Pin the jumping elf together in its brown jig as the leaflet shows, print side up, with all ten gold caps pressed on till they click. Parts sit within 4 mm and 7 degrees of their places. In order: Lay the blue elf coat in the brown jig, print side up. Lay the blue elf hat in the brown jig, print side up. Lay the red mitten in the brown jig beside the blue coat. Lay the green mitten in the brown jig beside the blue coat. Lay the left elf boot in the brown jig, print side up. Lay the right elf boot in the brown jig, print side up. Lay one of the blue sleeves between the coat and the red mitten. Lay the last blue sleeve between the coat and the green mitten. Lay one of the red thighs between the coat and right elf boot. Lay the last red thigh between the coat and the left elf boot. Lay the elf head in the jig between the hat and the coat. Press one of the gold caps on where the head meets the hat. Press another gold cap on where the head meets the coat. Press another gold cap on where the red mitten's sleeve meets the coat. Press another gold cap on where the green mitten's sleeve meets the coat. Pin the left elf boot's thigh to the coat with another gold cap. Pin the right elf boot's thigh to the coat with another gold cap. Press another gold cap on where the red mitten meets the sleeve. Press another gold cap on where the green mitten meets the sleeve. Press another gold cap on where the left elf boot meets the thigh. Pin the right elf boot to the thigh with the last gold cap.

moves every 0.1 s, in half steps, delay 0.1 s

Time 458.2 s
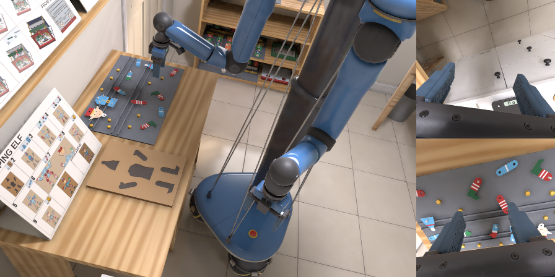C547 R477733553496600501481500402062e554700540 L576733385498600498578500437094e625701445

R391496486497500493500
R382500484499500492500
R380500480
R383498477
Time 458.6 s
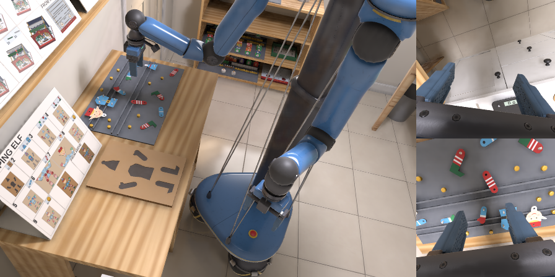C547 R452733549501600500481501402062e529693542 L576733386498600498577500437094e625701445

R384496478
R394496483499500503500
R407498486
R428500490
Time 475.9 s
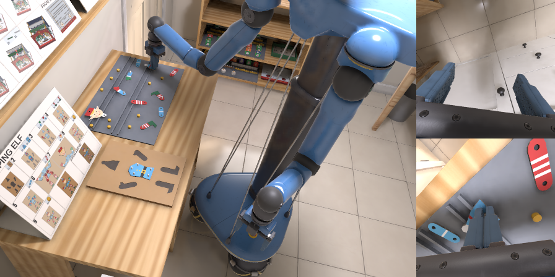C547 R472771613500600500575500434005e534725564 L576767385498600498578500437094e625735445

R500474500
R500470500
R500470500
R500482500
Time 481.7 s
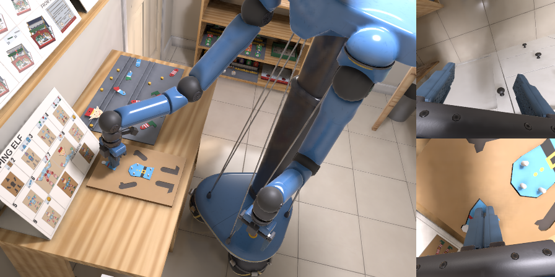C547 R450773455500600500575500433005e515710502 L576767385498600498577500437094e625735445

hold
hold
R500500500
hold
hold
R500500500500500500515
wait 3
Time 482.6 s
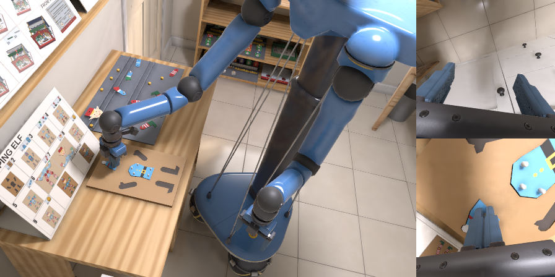C547 R450773455500600500575500433007e515710502 L576767385498600498578500437094e625735445

hold
hold
R500496500
R500492500
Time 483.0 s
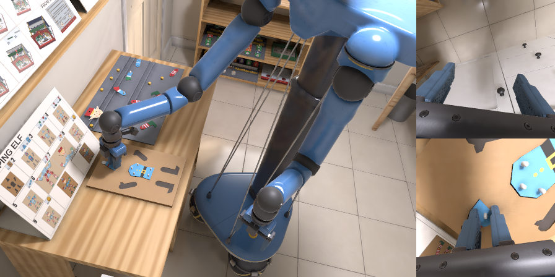C547 R450773455500600500575500433020e515710502 L576767385498600498578500437094e625735445

R500484500
R498478501
R499472503
R499468503
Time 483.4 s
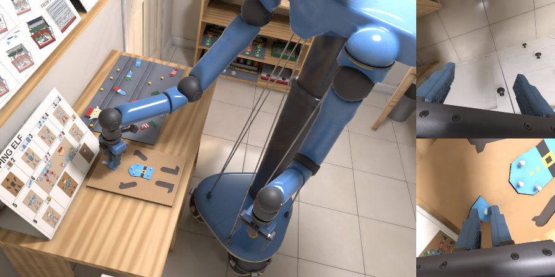C547 R450769455500600500575500433020e515710502 L576767385498600498578500437094e625735445

R498476501
R498488501
hold
hold
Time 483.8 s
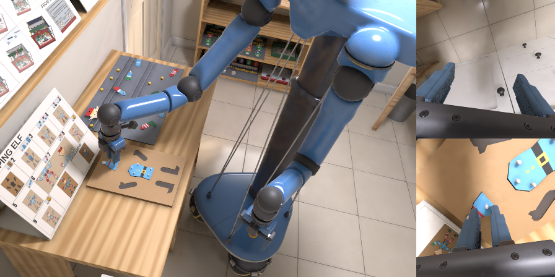C547 R450765456500600500575500433020e515710502 L576767385498600498578500437094e625735445

R499498513500498500500
R498494531501494502500
R497494554500488504500
R497496573500486504500
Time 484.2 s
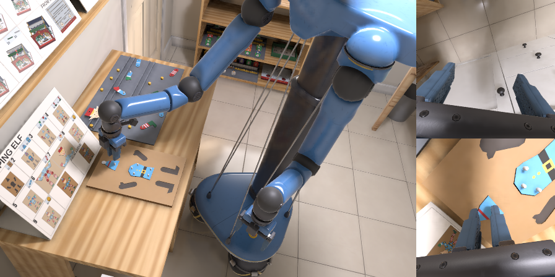C547 R449765462499600500578501437020e517713506 L576767385498600498578500437094e625735445

R497498593502482504500
R495498609503478503500
R494500616504478505500
R494502616502478506500
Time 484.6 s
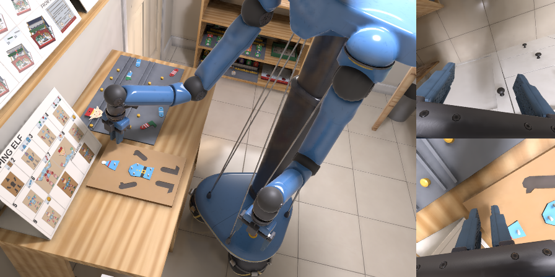C547 R448764485495600501586505450020e522721518 L576767385498600498577500437094e625735445

R495502615502478506500
R494500618504478505500
R492498617504478505500
R491498615504478505500
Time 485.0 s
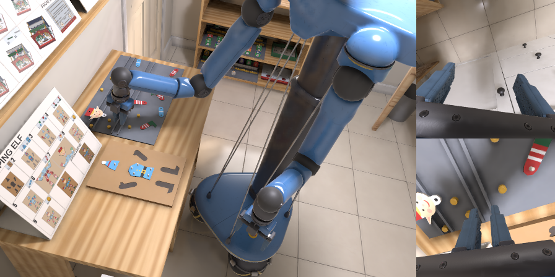C547 R446764511491600501594509466020e527726529 L576767385498600498578500437094e625735445

R492500617504478505500
R494502616504478505500
R497502613506478504500
R498502610506478504500
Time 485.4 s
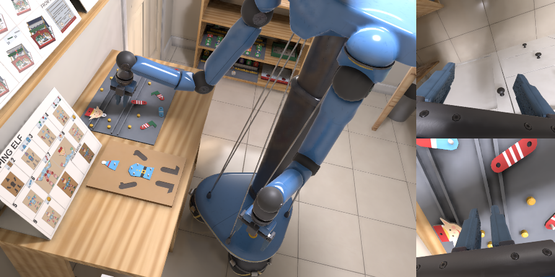C547 R445765537487599502598513482020e529727537 L576767385498600498578500437094e625735445

R496502597504480505500
R495504583504484505500
R496510561505488502500
R495514539503492501500
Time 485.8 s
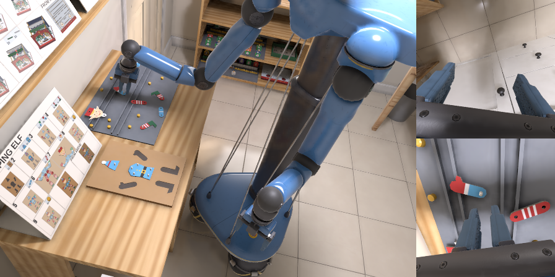C547 R444766555484599503599516496020e530727543 L576767386498600498578500437094e625735445

R499514522
R500510511501498502500
R502506504
hold
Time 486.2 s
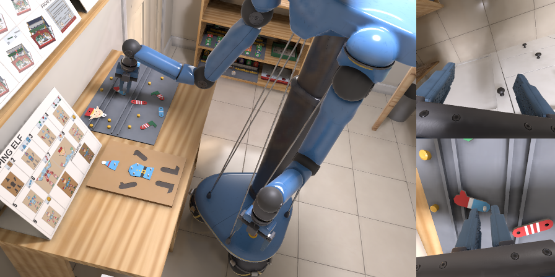C547 R443768558484599503599516498020e530728544 L576767385498600498578500437094e625735445

hold
R497510499
R496518500
R496520502
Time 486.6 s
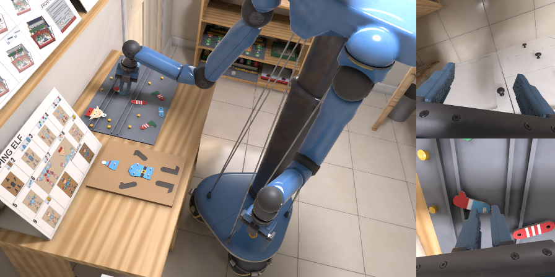C547 R443771558484599503599516498020e530728544 L576767385498600498577500437094e625735445

R496520502
R496516502
R498508501
R500504500
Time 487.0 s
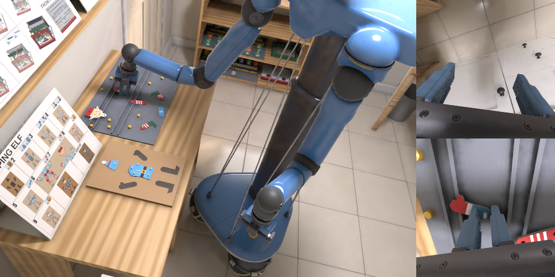C547 R442774559484599503599516498020e530727544 L576767385498600498577500437094e625735445

hold
hold
hold
R500498500500500500480
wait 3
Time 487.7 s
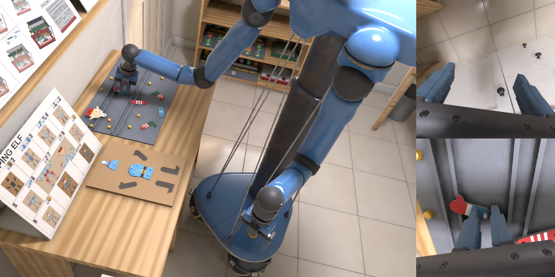C547 R442774559484599503599516498017e530727544 L576767385498600498578500437094e625735445

R500500500
hold
R500498500
R500494500
R498486501
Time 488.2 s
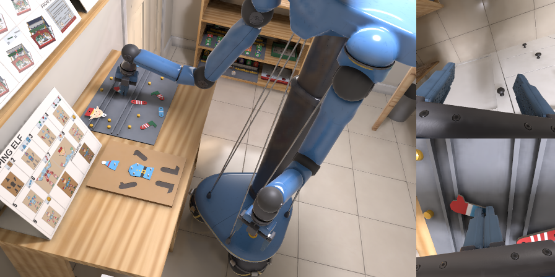C547 R442774559484599503599516498005e530727544 L576767385498600498578500437094e625735445

R498478501
R500472500
R500468500
R500472500
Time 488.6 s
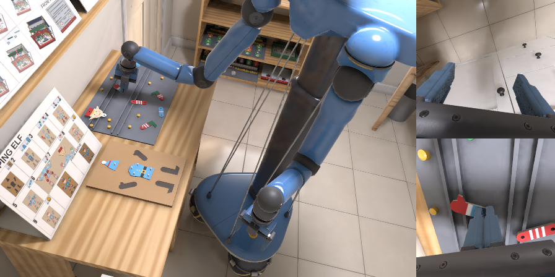C547 R442769559483599503599517498005e529727544 L576767385498600498578500437094e625735445

hold
hold
R500500500
hold
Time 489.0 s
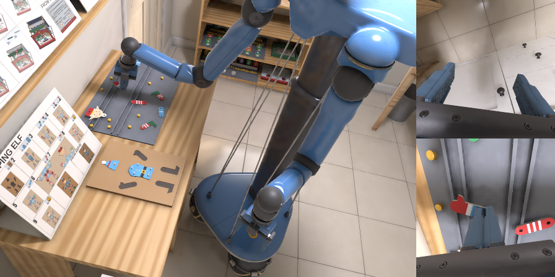C547 R442766559484599503599516498005e529727545 L576767385498600498578500437094e625735445

R501496493
R505492481502496499500
R509490461501492497500
R513492440501488497500
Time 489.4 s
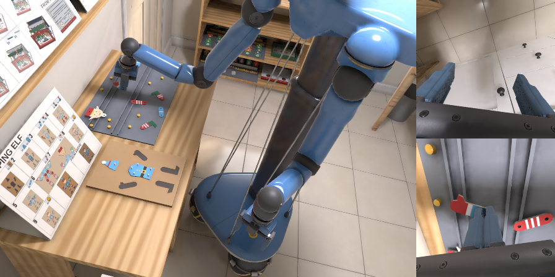C547 R443765554484599503599516501005e529727543 L576767386498600498578500437094e625735445

R520496420501484497500
R524500405502480495500
R525500396502478495500
R524498389500478496500
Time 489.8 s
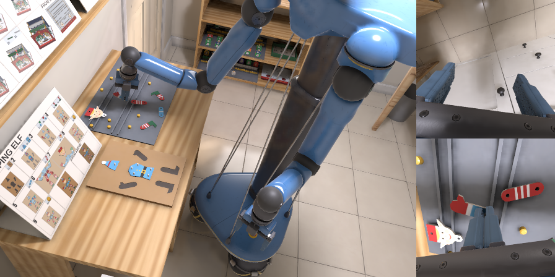C547 R448764534487599503598513516005e532729536 L576767385498600498578500437094e625735445

R526498389499478494500
R525498387499478494500
R527500386500478496500
R529500385500480496500
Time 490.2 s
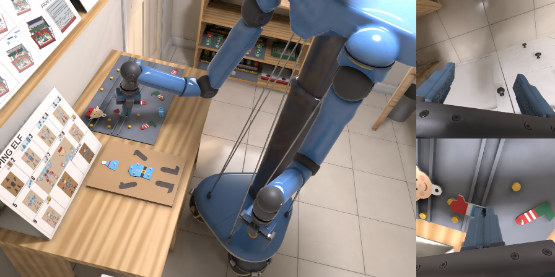C547 R454764509490599502594509532005e533728529 L576767385498600498578500437094e625735445

R528500388500478496500
R527498392500478496500
R526498393500478496500
R525498391499478494500
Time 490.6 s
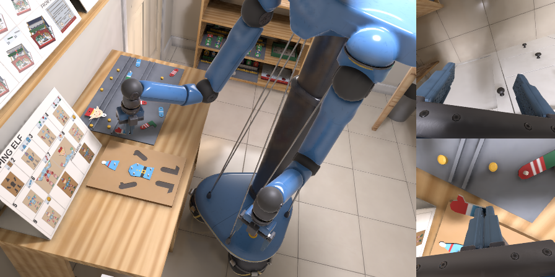C547 R460764484493600502588505547005e532726520 L576767385498600498577500437094e625735445

R523498388498478494500
R521498388498478496500
R521500388498478496500
R524502389498478496500
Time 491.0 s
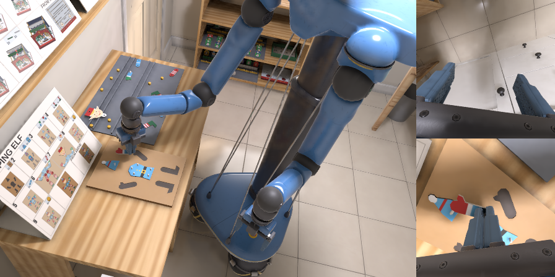C547 R465764459497600501579502561005e528721508 L576767385498600498578500437094e625735445

R525504396498480496500
R524510409498484496500
R517516429498486496500
R510522452499490498500
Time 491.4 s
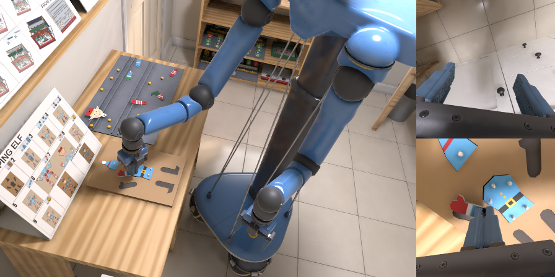C547 R470767439500600501570500572005e526714496 L576767385498600498578500437094e625735445

R504522470497494499500
R502520484
R502514495
hold
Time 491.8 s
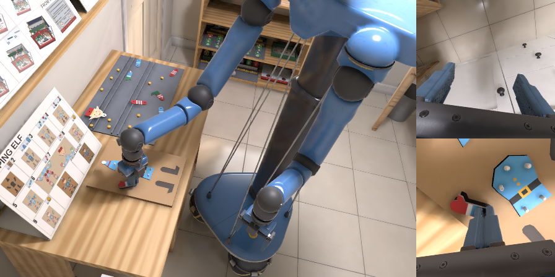C547 R471771435500600500568500573005e525712494 L576767385498600498577500437094e625735445

hold
hold
R499504503
R499510503
R499512503
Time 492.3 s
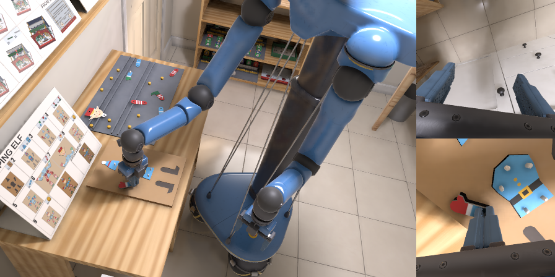C547 R471772435500600500568500573005e525712494 L576767385498600498578500437094e625735445

R499508503
R500504500
R502504499
hold
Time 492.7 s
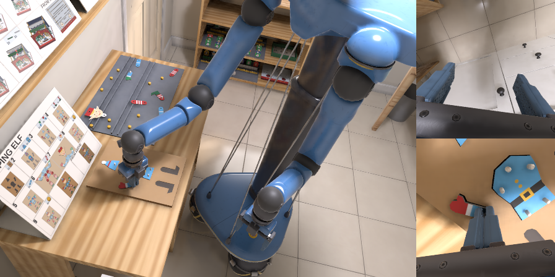C547 R471773435500600500568501573005e525712494 L576767385498600498578500437094e625735445

R503504501
R503504503
R502504504
hold
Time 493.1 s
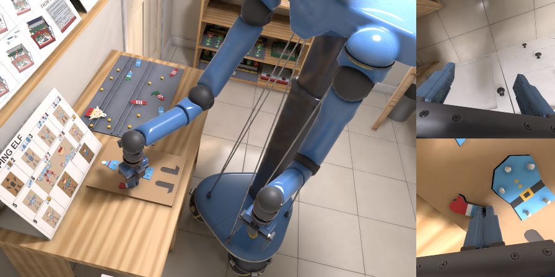C547 R471773435499600499568501573005e526713494 L576767385498600498578500437094e625735445

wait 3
R504502505502502499500
R502502504
R498502501
R497502499
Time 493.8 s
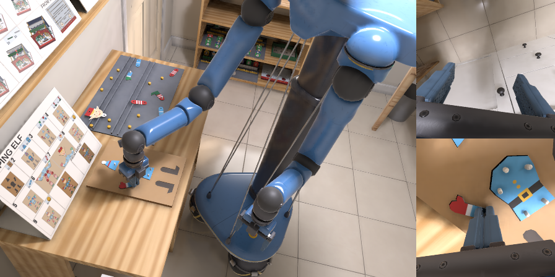C547 R472774435500600500568500573005e526712494 L576767385498600498578500437094e625735445

R499502498
R502502499
R503502501
hold
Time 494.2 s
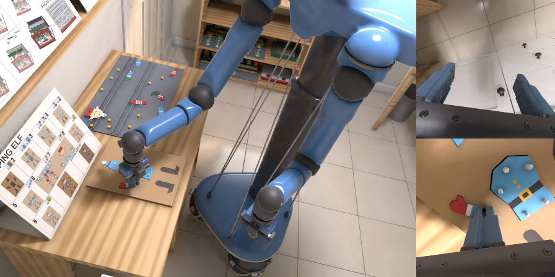C547 R472774435500600500569500573005e526713494 L576767386498600498577500437094e625735445

R501504502
hold
hold
hold
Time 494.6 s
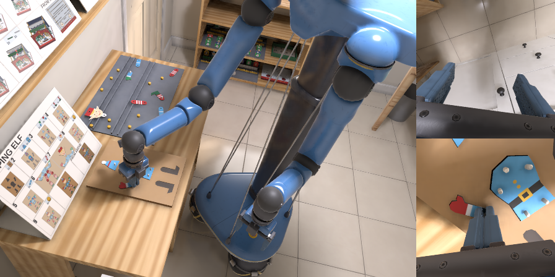C547 R472774435500600500569500573005e526713494 L576767385498600498578500437094e625735445

R500504500500500500515
hold
hold
hold
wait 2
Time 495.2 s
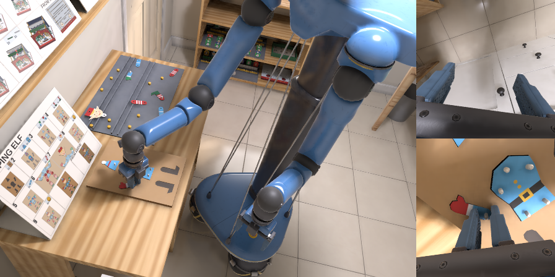C547 R471774435500600500569500573019e526713494 L576767385498600498578500437094e625735445

R501500502
R501494502
R501486502
R500474500
R500470500
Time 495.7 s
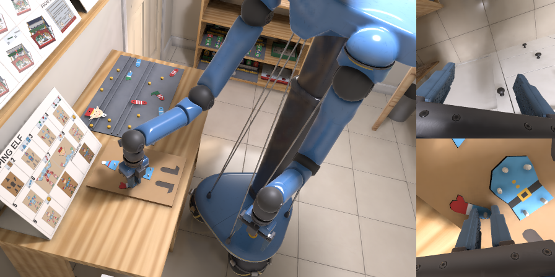C547 R472772436500600500569500573020e526713495 L576767385498600498577500437094e625735445

R500468500
R500474500
hold
R500496500
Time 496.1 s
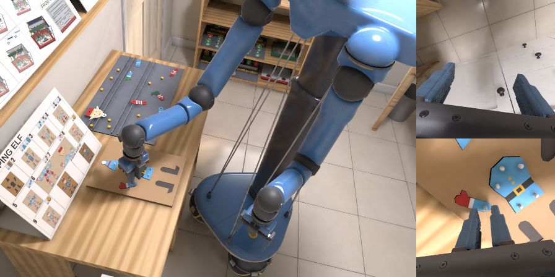C547 R472766436499600500569501573020e526713494 L576767385498600498578500437094e625735445

hold
hold
R497496514500506500500
R496492532500512500500
R492492556500520500500
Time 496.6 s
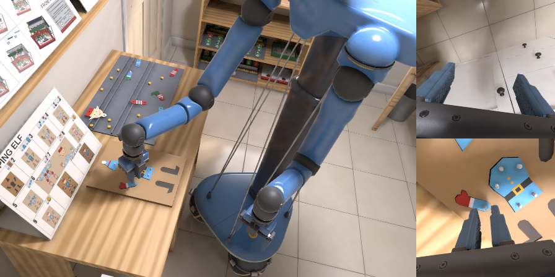C547 R471765438500600500571500571020e526714497 L576767385498600498578500437094e625735445

R489494575499528498500
R484498594499538498500
R483500606502542499500
R481502611502544499500
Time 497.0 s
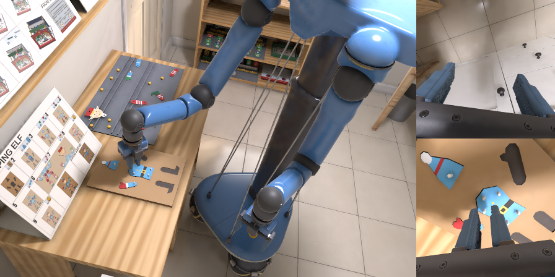C547 R468764456500600499586500551020e529721508 L576767385498600498577500437094e625735445

R481502613500544500500
R482502615500544500500
R484502614502544499500
R483502612502544499500
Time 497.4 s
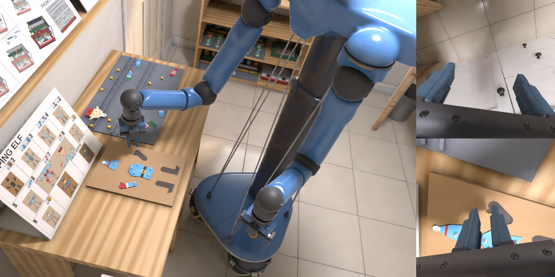C547 R464764481500600499598500520020e532726520 L576767385498600498578500437094e625735445

R481500613502544499500
R481498613501544502500
R483498612501544502500
R483500612503544501500
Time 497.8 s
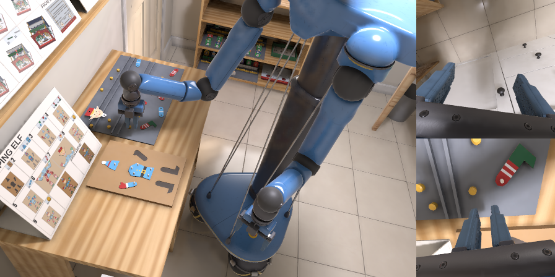C547 R460764506499600499599500486020e533729530 L576767385498600498577500437094e625735445

R481502613502544499500
R479500612502544499500
R478498610502544499500
R479498607502544499500
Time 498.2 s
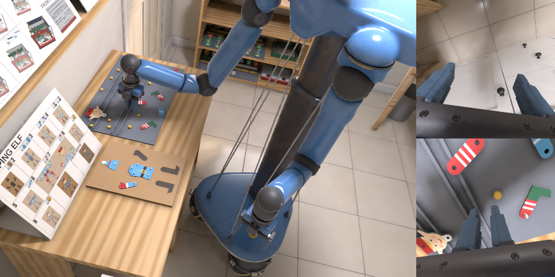C547 R455764530500600500588500453020e531728537 L576767385498600498578500437094e625735445

R480498609500544500500
R481496611500544500500
R485498611502544499500
R485500611503544501500
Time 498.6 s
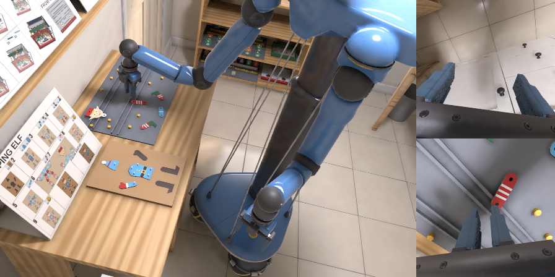C547 R451764555500600499567499426020e526726545 L576767385498600498578500437094e625735445

R485500611501544502500
R485500611500544500500
R484502609502542499500
R486504598502538499500
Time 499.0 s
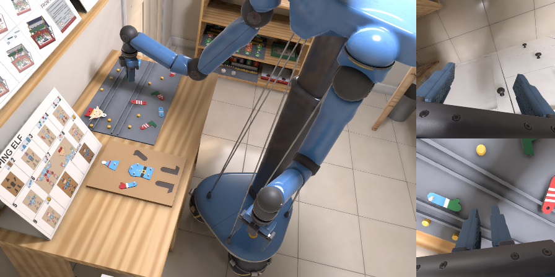C547 R447765580500600499539499408020e520721556 L576767385498600498577500437094e625735445

R487508580501532502500
R488510558501524502500
R491510539503516501500
R496510521502508499500
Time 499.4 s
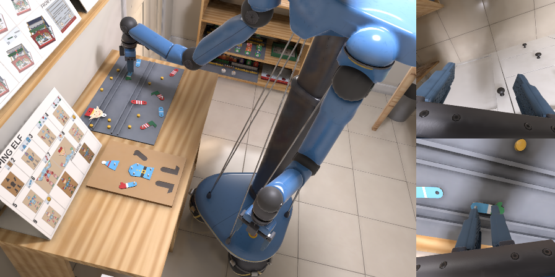C547 R444767596500600499517499402020e516716562 L576767386498600498578500437094e625735445

R498508510500504500500
R500504504
hold
R500500500
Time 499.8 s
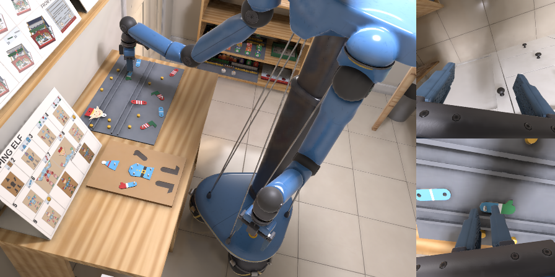C547 R444768598500600500514500401020e515715563 L576767385498600498578500437094e625735445

hold
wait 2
R500510500
R502518499
R502520499
